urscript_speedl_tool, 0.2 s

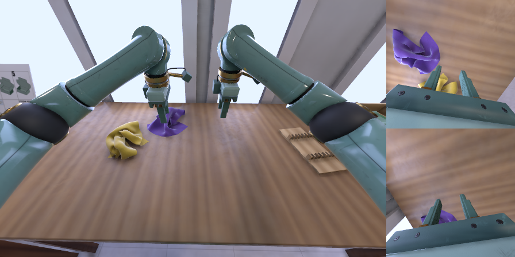R 110 275 409, 0 100 7, -1 7 -100, 44. L -101 276 379, 0 100 7, 0 7 -100, 44. Base. Head 0 42. Camera 447, 0 67 74, 100 0 0

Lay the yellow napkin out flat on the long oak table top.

speedl(in_tool([0.000, 0.000, 0.000, 0.00, 0.00, 0.00]), a=5) # right
rq_move(152) # right
speedl(in_tool([0.000, 0.000, 0.000, 0.00, 0.00, 0.00]), a=5) # left
rq_move(153) # left
set_base([-0.009, 0.264, 0.00])
set_head([0.00, 0.00])
